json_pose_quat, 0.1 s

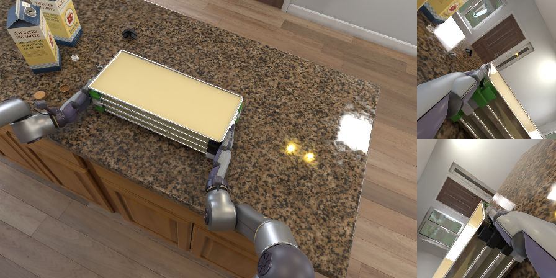R 647 -41 987, 51 86 0, 85 -50 -15, 34, tips 61 114 82, 34 160 105, 6 170 111, -23 163 103. L 670 285 985, 34 -94 -1, -93 -34 15, 34, tips 62 -114 82, 34 -160 105, 5 -169 111, -22 -162 104. Camera 188 -155 1743, 52 11 -85, 32 -94 8
{"right": {"position": [0.647, -0.041, 0.987], "rotation": [0.397, -0.638, -0.301, -0.587], "gripper": 0.034, "thumb": [0.061, 0.114, 0.082], "index": [0.034, 0.160, 0.105], "middle": [0.006, 0.170, 0.111], "ring": [-0.023, 0.163, 0.103]}, "left": {"position": [0.670, 0.285, 0.985], "rotation": [0.447, 0.610, -0.364, 0.544], "gripper": 0.034, "thumb": [0.062, -0.114, 0.082], "index": [0.034, -0.160, 0.105], "middle": [0.005, -0.169, 0.111], "ring": [-0.022, -0.162, 0.104]}}

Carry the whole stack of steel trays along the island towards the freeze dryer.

{"right": {"position": [0.642, -0.019, 1.006], "rotation": [0.396, -0.597, -0.364, -0.595], "gripper": 0.019, "thumb": [0.059, 0.114, 0.084], "index": [0.033, 0.160, 0.105], "middle": [0.004, 0.160, 0.122], "ring": [-0.018, 0.131, 0.130]}, "left": {"position": [0.666, 0.259, 1.004], "rotation": [0.451, 0.561, -0.425, 0.549], "gripper": 0.019, "thumb": [0.061, -0.114, 0.083], "index": [0.033, -0.159, 0.104], "middle": [0.004, -0.158, 0.123], "ring": [-0.018, -0.131, 0.130]}}
